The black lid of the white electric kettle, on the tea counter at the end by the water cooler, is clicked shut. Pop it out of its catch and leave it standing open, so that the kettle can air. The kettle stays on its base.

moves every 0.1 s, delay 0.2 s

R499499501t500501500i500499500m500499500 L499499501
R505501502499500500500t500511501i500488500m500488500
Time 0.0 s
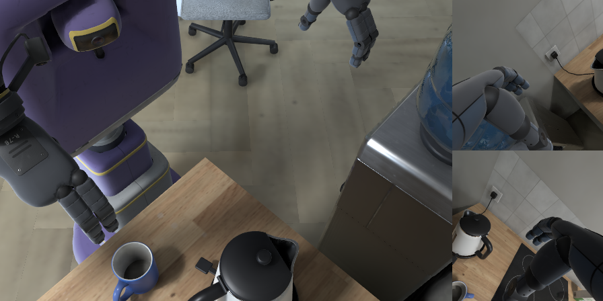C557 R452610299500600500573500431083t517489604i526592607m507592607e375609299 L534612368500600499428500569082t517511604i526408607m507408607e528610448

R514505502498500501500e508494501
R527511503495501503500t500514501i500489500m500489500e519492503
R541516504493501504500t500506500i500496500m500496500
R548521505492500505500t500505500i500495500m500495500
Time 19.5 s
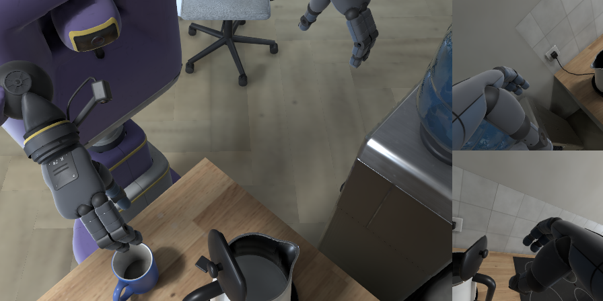C557 R462628301543589482526469409053t517506606i526574607m507574607e367595299 L534612368500600499428500569082t517511604i526408607m507408607e528610448

hold
hold
hold
hold
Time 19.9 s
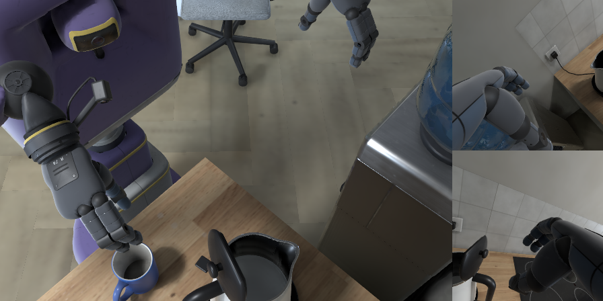C557 R462628301543589482526469409053t517506606i526574607m507574607e367595299 L534612368500600499428500569082t517511604i526408607m507408607e528610448

hold
hold
hold
hold
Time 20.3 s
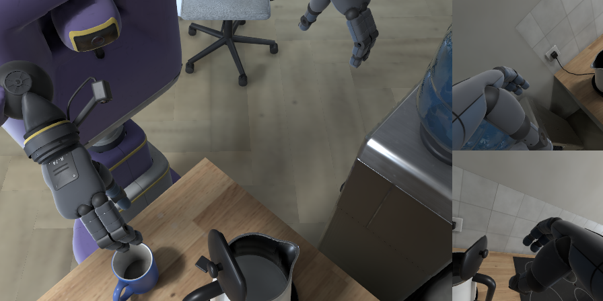C557 R462628301543589482526469409053t517506606i526574607m507574607e367595299 L534612368500600499428500569082t517511604i526408607m507408607e528610448

done
